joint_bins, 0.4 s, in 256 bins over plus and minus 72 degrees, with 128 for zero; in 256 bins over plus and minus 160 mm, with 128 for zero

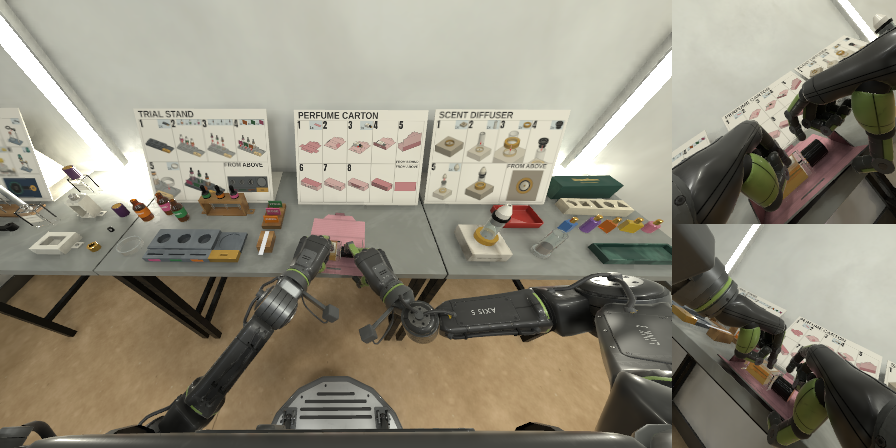R joints 58 46 -108 124 -46 -58 113, 423 -39 32, 58 41 -70, 65 29 71, 42, tips 16 7 114, 15 83 115, 6 43 74, -10 40 66, -22 39 59. L joints 1 16 -35 121 -15 -38 28, 457 14 40, 61 -27 -74, -68 30 -67, 0, tips 21 -44 80, 16 -53 126, 6 -43 75, -10 -40 66, -22 -39 60. Torso joints 330. Base. Camera 98 -1 538, 68 0 -74, 0 -100 0

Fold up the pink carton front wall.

133 129 130 129 134 131 127 101 128 130 128 128 128 128 128 128 128 128 128 128 128 128 128 128 128 128 128 128 128 128 0 128 128 128 128 132 127 128 128 128 128 128 128 128 128 128 127 128 128 128
